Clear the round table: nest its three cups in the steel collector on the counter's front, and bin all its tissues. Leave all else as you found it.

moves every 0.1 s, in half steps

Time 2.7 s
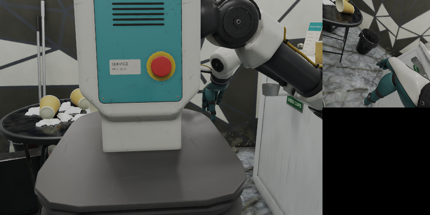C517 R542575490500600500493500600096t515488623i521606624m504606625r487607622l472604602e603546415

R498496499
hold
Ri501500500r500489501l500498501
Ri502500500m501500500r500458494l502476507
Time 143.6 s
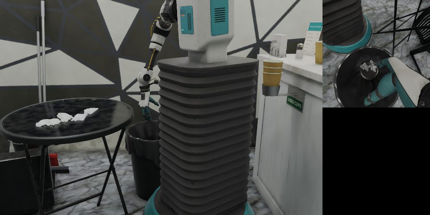C517 R488635682546583533454553429096t515488623i524605624m506607625r490540566l479539559e503506682

R502494501486500520500
R503496499490500515500
R502496496492500512500
R503496499493500510500
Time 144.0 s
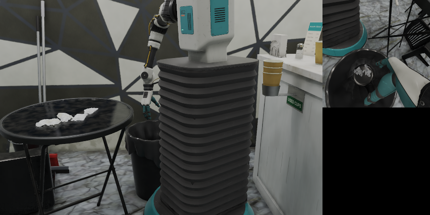C517 R488635682535590525448541425096t515488623i524605624m506607625r490540566l479539559e499503682

R501494498494500508500
R504496497492500507500
R502496496491500509500
R503494499490500511500
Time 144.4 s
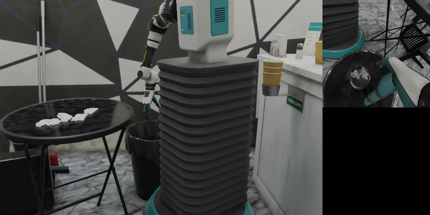C517 R488635682529594521446534423096t515488623i524605624m506607625r490540566l479539559e499504682

R501494498489500514500
R498496499491500514500
hold
R501496498
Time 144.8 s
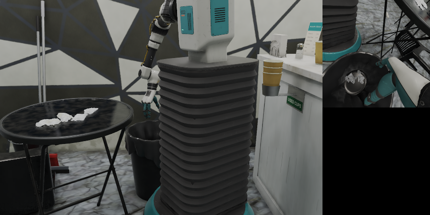C517 R487635682521597515444525421096t515488623i524605624m506607625r490540566l479539559e501505682

hold
hold
R502518501489500513500
R504540502481500526500
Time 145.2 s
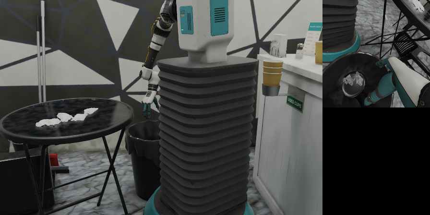C517 R487638682515598510442517420096t515488623i524605624m506607625r490540566l479539559e504508682

R508552502478500532500
R505540498481500526500
R504518495
hold
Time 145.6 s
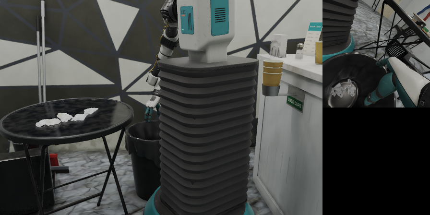C517 R488645682500600499441500419096t515488623i524605624m506607625r490540566l479539559e514525676

hold
R496488498496496498500t500504501i500495501m500495500
R493480497494492495500
R487468494487488489500t500504501m500499500
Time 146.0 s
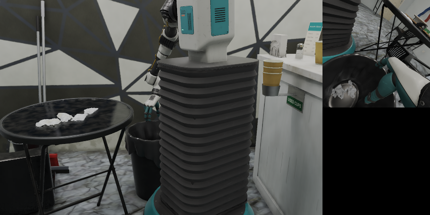C517 R487643682503600496444498417095t515492624i524600625m506602625r490540566l479539559e513524677

R484456492482484482500t500507502i500498501m500498501r500500499
R480448490479480479500t500501500i499500500m500498500r500499500
R480442490478480476500r500499500
R480440486479482474500i500500499r500500501
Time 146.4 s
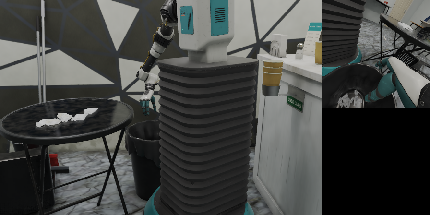C517 R484632680520596482456493411091t515494624i523600626m506601625r490540566l479539559e505521677

R480440481479482474500t500499500r500501500
R478438476479482474500
R472434471480482473500
R468432465480482473500
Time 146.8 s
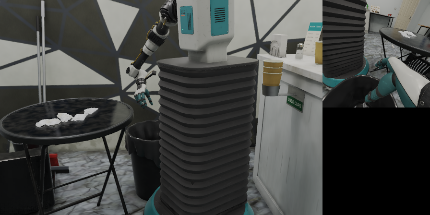C517 R479619674541587472466487407092t515493625i524600625m506601625r490540566l479539559e497519677

R465432458480482473500
R456432448482482473500
R449432440483480476500
R446436432485480480500
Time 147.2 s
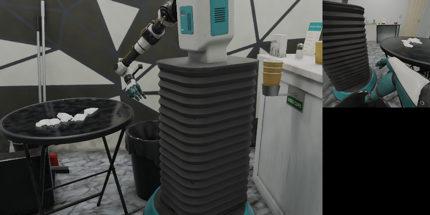C517 R470605663560574469477479405092t515493625i524600625m506601625r490540566l479539559e489517675

R443440426488480483500
R441446420491480487500
R440452418495482491500
R440458413499482497500
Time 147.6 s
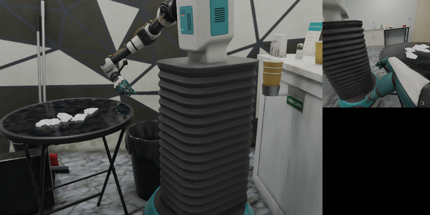C517 R457595647571566475489476404092t515493625i524600625m506601625r490540566l479539559e482518672

R439460410502484501500
R442466410505486507500
R442470408507488512500
R443476406511490519500
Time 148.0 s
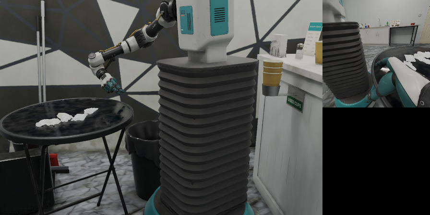C517 R444588628569572486501481402092t515493625i524600625m506601625r490540566l479539559e478522668

R443480406513492524500
R444486409513496528500
R444488409511500532500
R447494412510504534500
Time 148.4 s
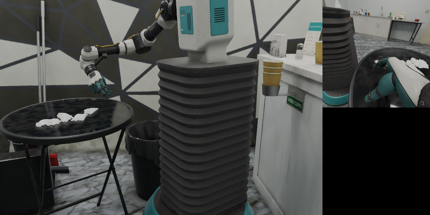C517 R431587609552585495506491401092t515493625i524600625m506601625r490540566l479539559e474528661

R452498417509506536500
R452500419509508537500
R455500423506508538500
R458502426504510538500
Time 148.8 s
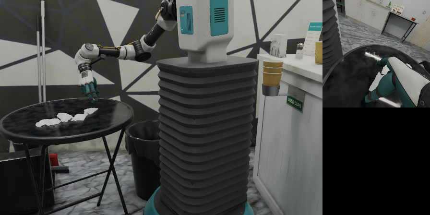C517 R420588592528596498502498400092t515493625i524600625m506601625r490540566l479539559e474537653

R462504431502512537500
R466504437501514534500
R469506445500514531500
R480506459502512523500
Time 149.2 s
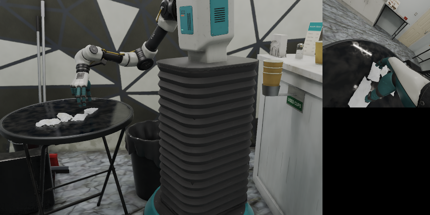C517 R411589579505600498492498400092t515493625i524600625m506601625r490540566l479539559e477547643

R488504474501508516500
R494500488
R501500498
hold
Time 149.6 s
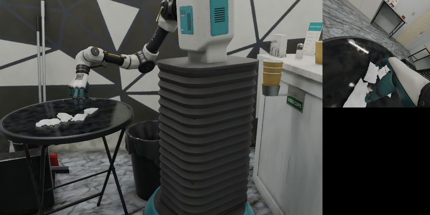C517 R409590577500600498490498401092t515493625i524600625m506601625r490540566l479539559e479551640

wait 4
R504498500
hold
hold
R503496499
hold
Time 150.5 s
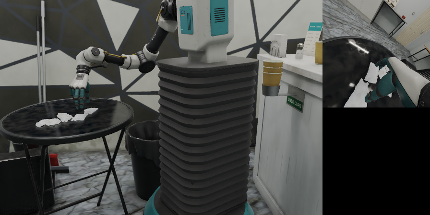C517 R410590577500600498490498400092t515493625i524600625m506601625r490540566l479539559e479551640

R503504499
R503518499
R504532500
R504544500
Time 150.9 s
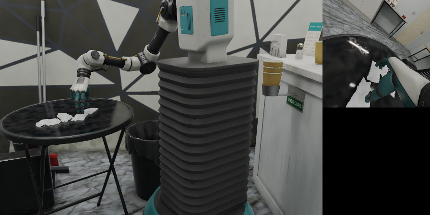C517 R410596577500600498490498401092t515493625i524600625m506601625r490540566l479539559e480552639

R504542502
R503528499
R501512498
hold
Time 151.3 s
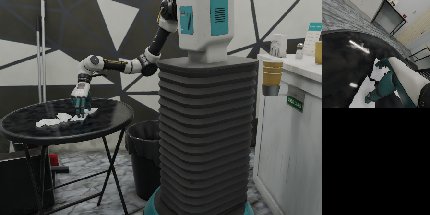C517 R410601577500600498490498400093t515492624i524600625m506600625r490540566l479539559e482554636

R502502501
Rt500502500
Rt500505500i500494500m500495500
hold
Rt500507500i500494500m500494500
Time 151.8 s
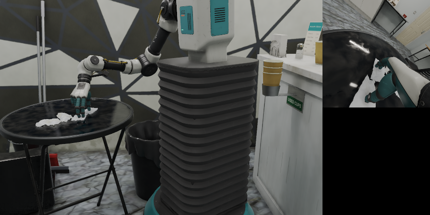C517 R410601577500600498490498400088t515493624i524595625m506598625r490540566l479539559e482554636

Rt500507500i500494500m500494500
Rt500508500i500494500m500494500
Rt500508501i500494501m500494501
Rt500508501i500494501m500495501
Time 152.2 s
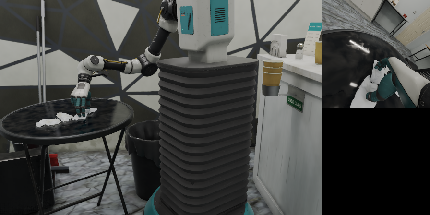C517 R410601577500600499490499400075t515500624i524588625m506591625r490540566l479539559e482554636

Rt500508501i500495500m500495501
Rt500506500i500497499m500495500
Rt500505500i500496500m500495500
Rt501505500i500495500m500495500
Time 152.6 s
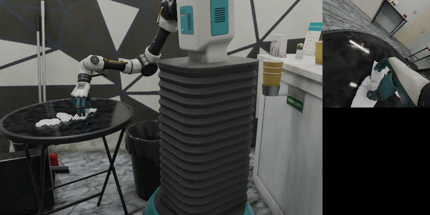C517 R410601577500600499490499400065t514503624i524582625m506585625r490540566l479539559e482554636

Rt501506500i500495500m501495500
Rt500506500i500495500m501495500
Rt500507500i500495500m500495500
Rt500507500i500495500m500495500
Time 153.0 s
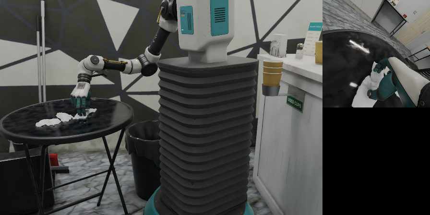C517 R410601577500600499490499400056t514507624i524576625m507579625r490540566l479539559e482554636

Rt501507500i500495500m500495500
Rt501507500i500495500m500495500
Rt501507501i500495500m500495500
Ri500495500m500495500
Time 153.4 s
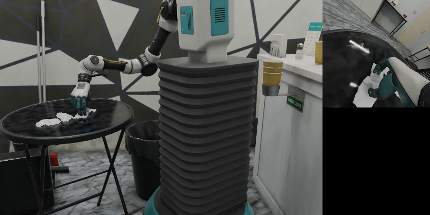C517 R410601577500600499490499400045t515511624i524570625m506573625r490540566l479539559e482554636

Rt500506500i500495500m500495500
Rt500506500i500495500m500495500
Rt500506500i500495500m500495500
Rt500507500i500495500m500495500
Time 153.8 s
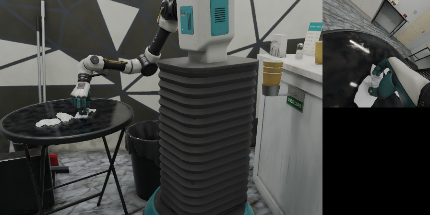C517 R410600577500600499490499400036t515514624i524564625m506567625r490540566l479539559e482554636

Ri500495500m500495500
Rt501507500i500495500m500495500
Rt501507500i500494500m500495500
Rt501508500i500494500m500495500
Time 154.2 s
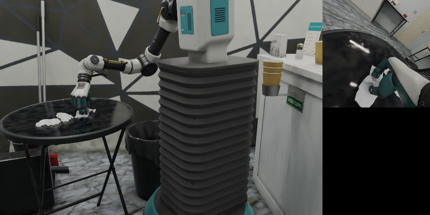C517 R410600577500600499490499400026t514517625i524557626m506560625r490540566l479539559e482554636

Rt501508500i500494500m500495500
Rt500508500i500494500m500495500
Rt500509500i500494499m500495500
Rt500509500i500495499m500495500
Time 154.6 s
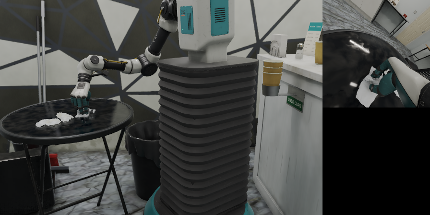C517 R410600577500600499490499400014t515523625i524550626m506554625r490540566l479539559e482554636

Rt500510499m500495500
Rt501510499m500495500
Rt501510499m500495500
hold
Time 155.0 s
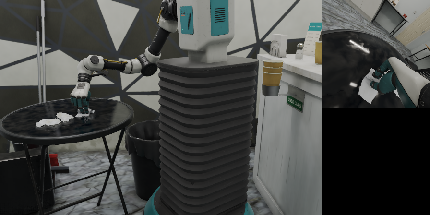C517 R410600577500600499490499400000t515532625i524546624m506548626r490540566l479539559e482554636

Rt500507500
R503500499t500507500
R503490499t500508499
R503470499t501505499i500499500
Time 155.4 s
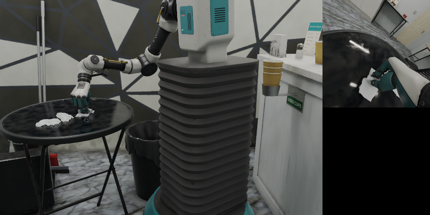C517 R410600577500600498490498400000t515535626i524547625m507548627r490540566l479539559e482554636

R501444498t502516495i498494498m499493496r500500498l500500499
R503430499t503527489i495489495m498487492r500500497l500500497
R503424499t504534484i494485493m497484490r500500497
R503432499m497484490r500500497l501500497
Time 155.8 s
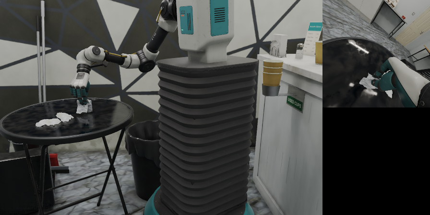C517 R410587577500600498490498400000t514536625i520548625m506547626r490540563l479539557e478549642

R501450498i498484492r500500497
R503472499r500500497l501501498
R503486499i495485493r500500497l500500498
Rl500500498
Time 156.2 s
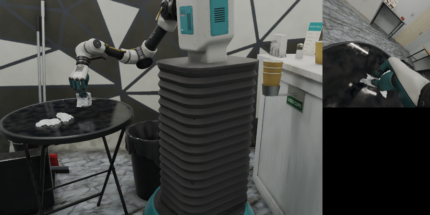C517 R410580577500600498490498400000t515537625i523547625m507548626r490540560l479540555e476546645

Rr500501497l500500498
Rl500501498
hold
Rr499501499l500501499
R506496505503498499500l500501499
R512494512505496498500r500501499
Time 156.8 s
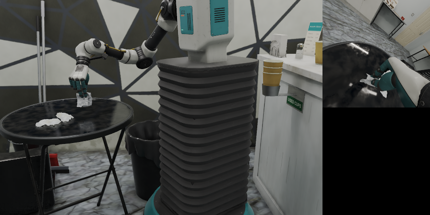C517 R411580578500600499491499400000t515537625i524547625m507547626r490542557l478541551e476545645

R523492527512490494500r500501499
R534490541516486490500
R544488552520482485500
R549490559523480484500
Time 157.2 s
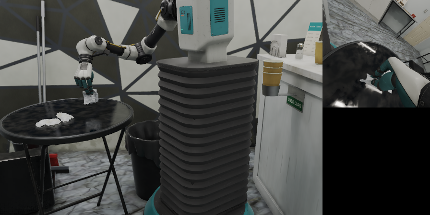C517 R417579586506599510501510401000t515537625i524547625m507548626r490542556l478542551e475540652

R552494563524478483500
R552496563525478481500
R553498561523478480500
R554500562523476480500
